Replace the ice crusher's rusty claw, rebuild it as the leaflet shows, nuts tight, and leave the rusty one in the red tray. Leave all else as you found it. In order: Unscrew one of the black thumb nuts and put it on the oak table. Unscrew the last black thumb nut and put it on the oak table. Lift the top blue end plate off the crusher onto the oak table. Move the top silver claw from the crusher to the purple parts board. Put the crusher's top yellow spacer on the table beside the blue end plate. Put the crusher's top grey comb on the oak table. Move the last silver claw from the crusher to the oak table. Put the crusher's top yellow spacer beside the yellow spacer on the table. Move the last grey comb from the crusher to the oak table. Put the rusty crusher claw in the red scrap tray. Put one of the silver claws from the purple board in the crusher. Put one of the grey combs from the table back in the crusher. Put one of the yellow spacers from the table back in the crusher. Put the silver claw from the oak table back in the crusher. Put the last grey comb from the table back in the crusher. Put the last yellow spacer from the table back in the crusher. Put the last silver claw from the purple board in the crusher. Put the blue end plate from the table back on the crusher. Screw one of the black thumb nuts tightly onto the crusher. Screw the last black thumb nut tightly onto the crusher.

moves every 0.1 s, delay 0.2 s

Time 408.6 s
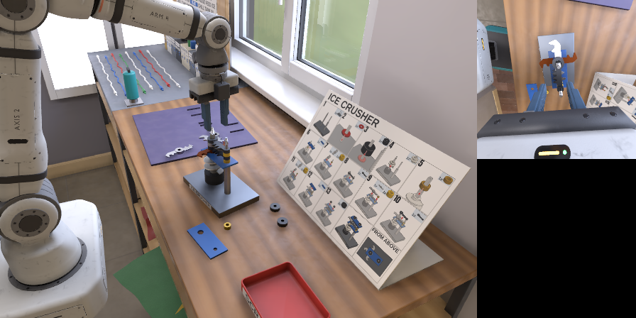C533 R486610452500600499582500557038e410525404

hold
R500507500
R500515501
R500524501
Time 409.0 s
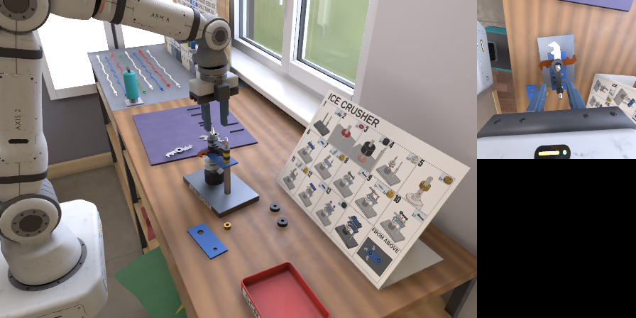C533 R486611453500600500582500557038e411525404

R500527500
R500522500
R500515500
R499508500
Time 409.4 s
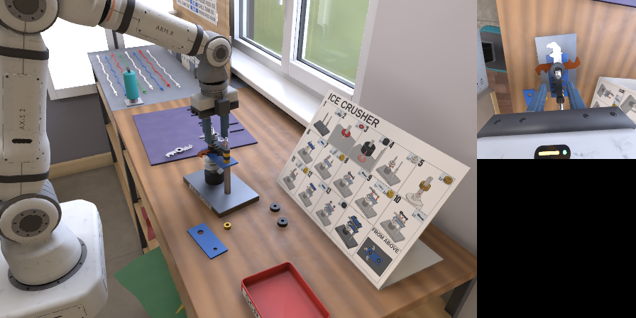C533 R486621453500600500582500557038e413526406

hold
hold
R500499499500500500462
hold
hold
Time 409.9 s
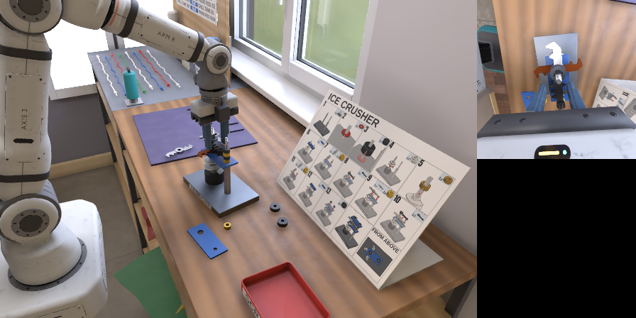C533 R486624453500600500582500557038e414526406

hold
hold
hold
R500499501
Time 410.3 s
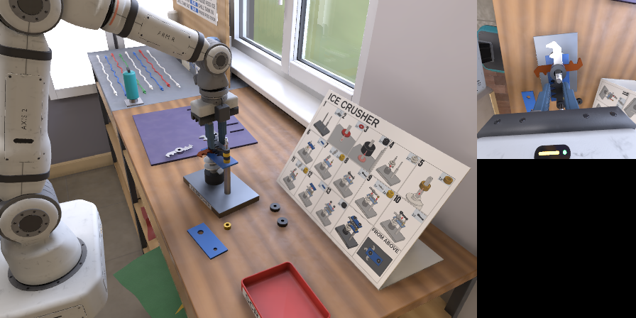C533 R486624453500600500582500557022e414526406

R500494501
R500487500
R500478500
R500473500
R500475500
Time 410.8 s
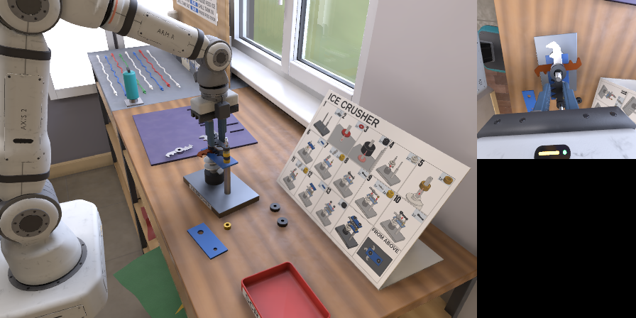C533 R486621453500600500582500557022e413526406

R499481500
R500490500
hold
hold
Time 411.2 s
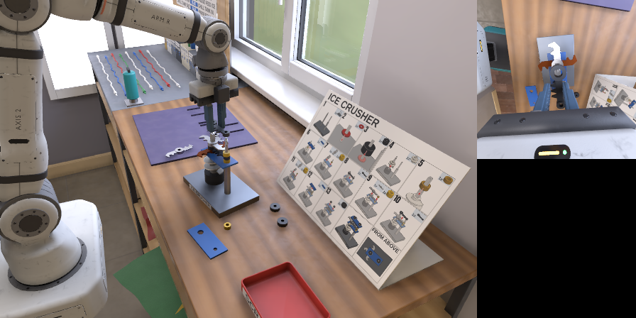C533 R486611453500600500582500557022e411525404

hold
R503499495
R507500488
R514500478
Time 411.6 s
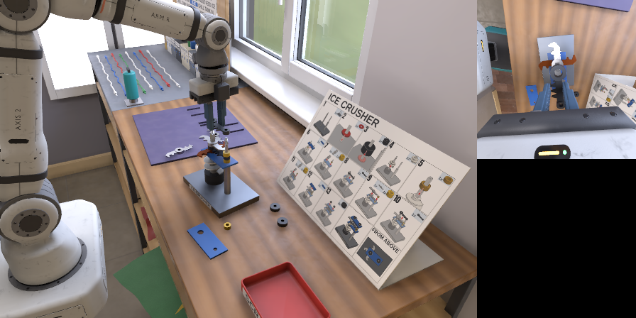C533 R486611453500600500582500557022e411525404

R519500470
R524500463
R527502459
R527508458
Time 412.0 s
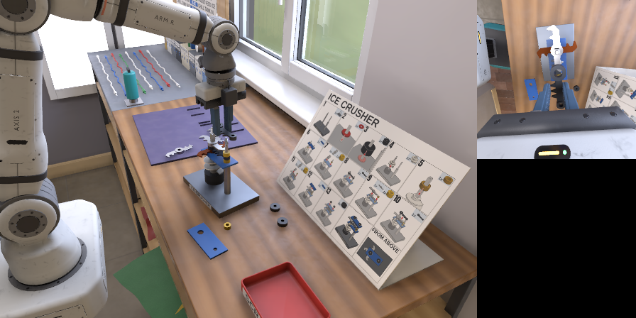C533 R491611444500600500582500557022e412525402

R525516461
R520528468
R515539476
R510546485
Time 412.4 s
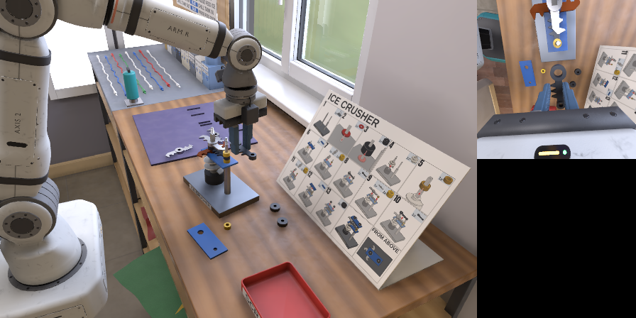C533 R503614427500600501582500557022e418527400

R505549493
R502550498
R500549500
R500547500
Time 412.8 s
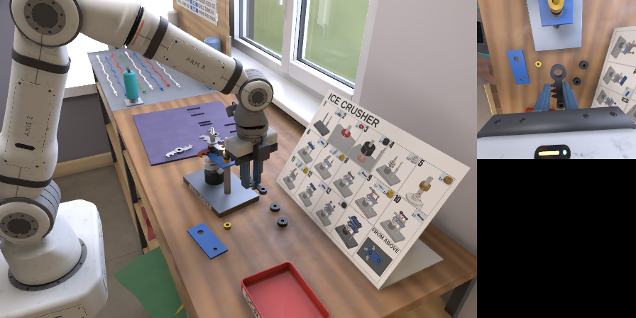C533 R507634419499600500582500557022e428530400

R500543500
R500533500
R499523500
R499514500
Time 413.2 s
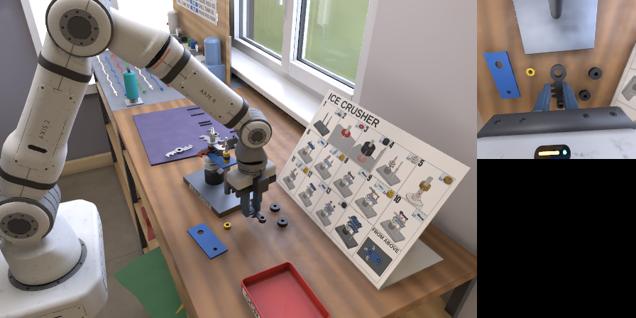C533 R508655419500600500582500557022e438535403

R500508500
R500503500
hold
hold
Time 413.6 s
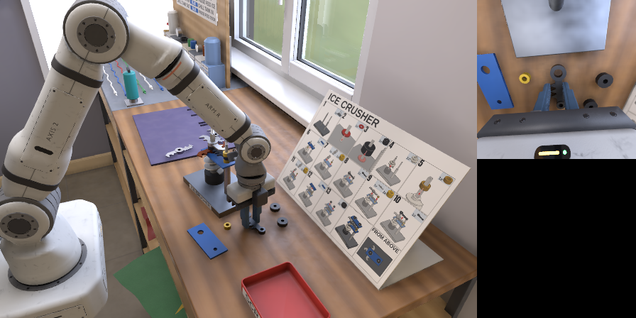C533 R507662419500600500582500557022e442537404

hold
R500500500500500500515
R500500500500500500513
hold
hold
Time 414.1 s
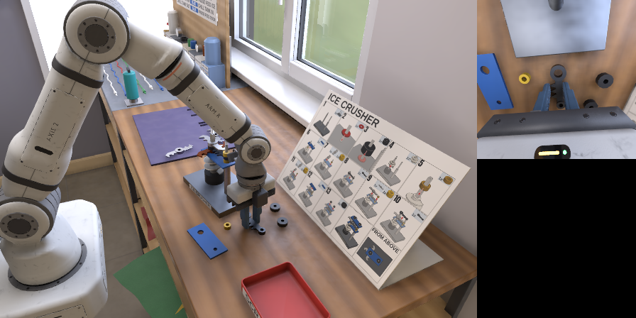C533 R507662419500600500582500557027e442537404

R500498500
R499493500
R499485501500500500508
R498471503
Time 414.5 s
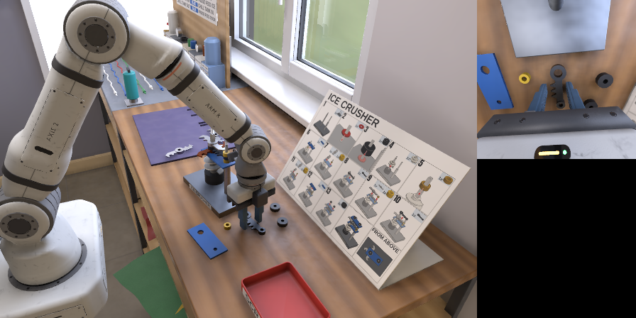C533 R507662419500600500582500557035e442537404

R497459505
R495451506
R495448508
R494447510
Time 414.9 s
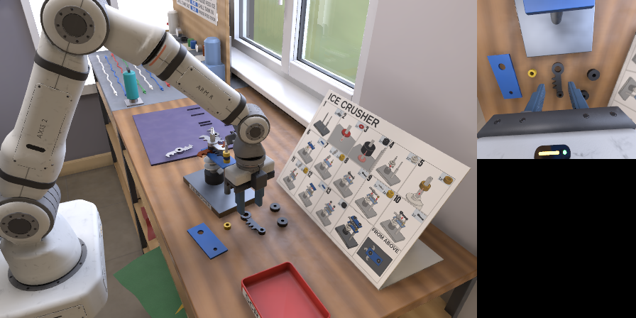C533 R506648421500600500582500557043e435533402

R493448512
R489450516
R485455522
R481463531
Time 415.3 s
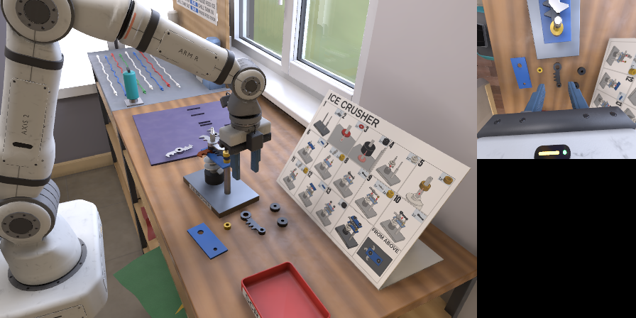C533 R504625426500600500582500557043e423528401

R477473538
R474484543
R473492545
R474498543
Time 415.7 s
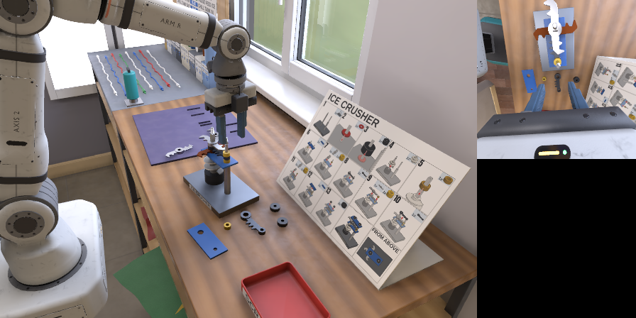C533 R495610440500600500582500557043e414526401

R477501538
R484505526
R491508515
hold
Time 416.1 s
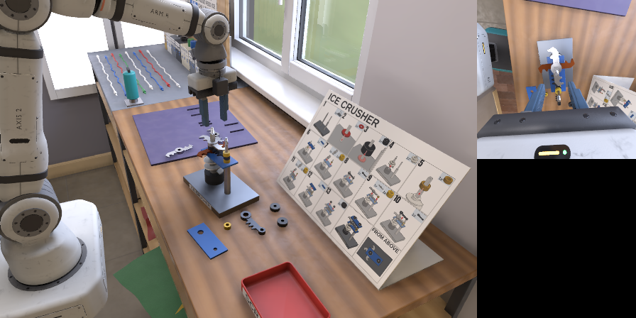C533 R484609457500600499582500557043e411525405

R499502501
hold
R500500500
R500501500
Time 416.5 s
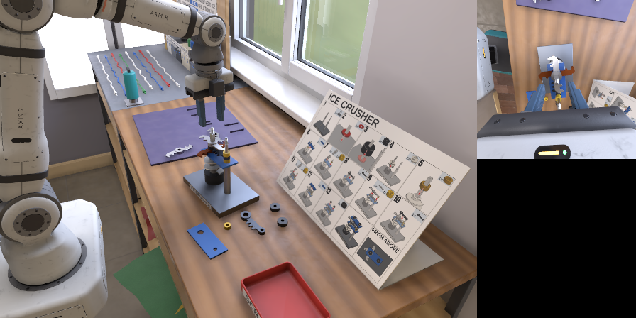C533 R483611460500600500582500557043e411526406

R500504500
R500510500
R500518500
R500524500
R500525500
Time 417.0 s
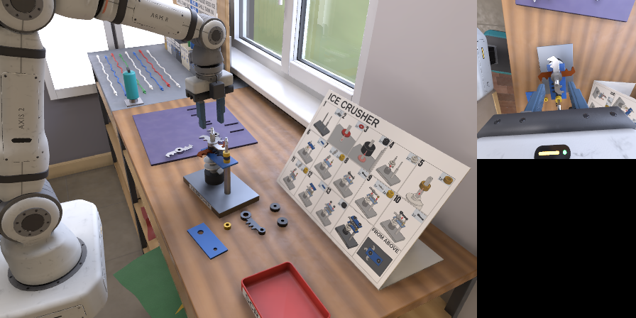C533 R483613460500600500582500557043e411526406

R500523500
R500517500
R500511500
R500505500
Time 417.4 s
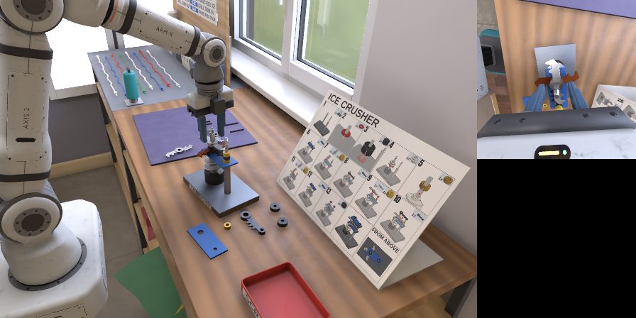C533 R483624460500600500582500557043e414527408

hold
hold
R500500500500500500460
R500500500500500500460
R500499500500500500460
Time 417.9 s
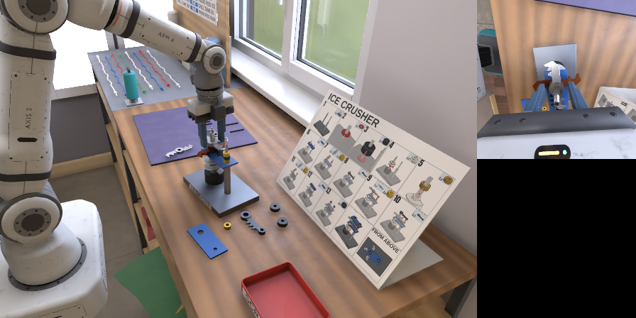C533 R483627460500600500582500557043e415527409

R500499500500500500463
hold
hold
R500497500
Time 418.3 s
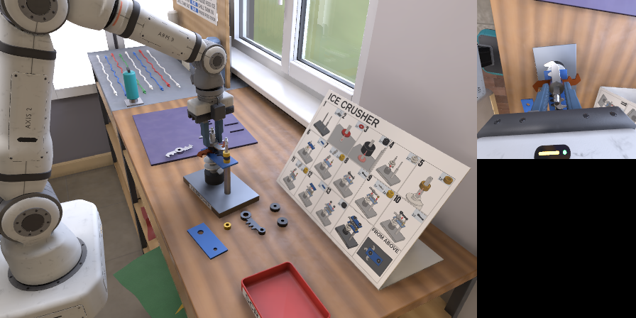C533 R483627460500600500582500557027e415527409

R500493500
R500486500
R499480500
R499476500
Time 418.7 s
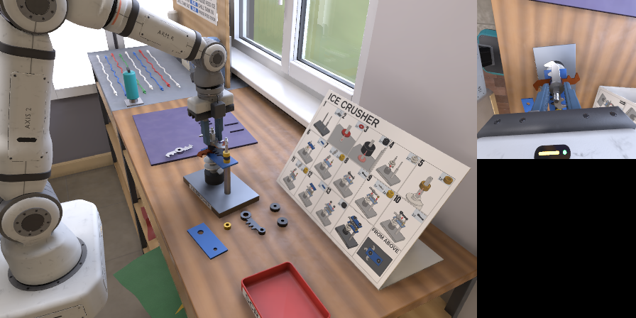C533 R483625460500600500582500557027e415527409

R500474500
R500477500
R500483500
R500489500
